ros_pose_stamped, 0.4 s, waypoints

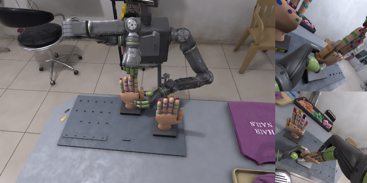R 408 -54 285, 0 -1 -100, 100 -8 0, 0, tips 15 40 124, 17 52 125, 7 44 68, -9 40 60, -20 39 55. L 411 -58 103, -9 -99 -15, -100 9 -1, 22, tips 16 -29 124, 25 -66 125, 6 -66 125, -11 -43 56, -22 -41 51. Base. Camera 1028 -11 871, -66 -4 -75, -2 100 -4
right_pose: {position: {x: 0.4078, y: -0.0541, z: 0.2848}, orientation: {x: 0.735, y: 0.678, z: -0.005, w: 0.005}}
right_gripper: {position: 0.0000}
right_thumb: {thumb_x: 0.0148, thumb_y: 0.0398, thumb_z: 0.1242}
right_index: {index_x: 0.0168, index_y: 0.0517, index_z: 0.1253}
right_middle: {middle_x: 0.0068, middle_y: 0.0438, middle_z: 0.0680}
right_ring: {ring_x: -0.0095, ring_y: 0.0399, ring_z: 0.0602}
right_little: {little_x: -0.0204, little_y: 0.0390, little_z: 0.0546}
left_pose: {position: {x: 0.4107, y: -0.0580, z: 0.1027}, orientation: {x: 0.508, y: -0.562, z: 0.444, w: 0.478}}
left_gripper: {position: 0.0220}
left_thumb: {thumb_x: 0.0156, thumb_y: -0.0293, thumb_z: 0.1238}
left_index: {index_x: 0.0248, index_y: -0.0663, index_z: 0.1253}
left_middle: {middle_x: 0.0062, middle_y: -0.0662, middle_z: 0.1254}
left_ring: {ring_x: -0.0106, ring_y: -0.0432, ring_z: 0.0560}
left_little: {little_x: -0.0223, little_y: -0.0414, little_z: 0.0507}
base: {forward: 0.0000, left: 0.0000, turn_left: 0.000}

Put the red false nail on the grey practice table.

right_pose: {position: {x: 0.4079, y: -0.0536, z: 0.3164}, orientation: {x: 0.739, y: 0.673, z: -0.008, w: 0.004}}
right_thumb: {thumb_x: 0.0157, thumb_y: 0.0507, thumb_z: 0.1200}
right_index: {index_x: 0.0186, index_y: 0.0399, index_z: 0.1205}
right_middle: {middle_x: 0.0068, middle_y: 0.0438, middle_z: 0.0641}
right_ring: {ring_x: -0.0104, ring_y: 0.0408, ring_z: 0.0573}
right_little: {little_x: -0.0205, little_y: 0.0400, little_z: 0.0520}
left_pose: {position: {x: 0.4097, y: -0.0579, z: 0.0996}, orientation: {x: 0.506, y: -0.565, z: 0.440, w: 0.481}}
left_gripper: {position: 0.0075}
left_thumb: {thumb_x: 0.0146, thumb_y: -0.0573, thumb_z: 0.1128}
left_index: {index_x: 0.0219, index_y: -0.0489, index_z: 0.1194}
left_middle: {middle_x: 0.0052, middle_y: -0.0492, middle_z: 0.1179}
left_ring: {ring_x: -0.0108, ring_y: -0.0434, ring_z: 0.0559}
left_little: {little_x: -0.0220, little_y: -0.0414, little_z: 0.0506}
base: {forward: 0.0000, left: -0.0001, turn_left: 0.000}
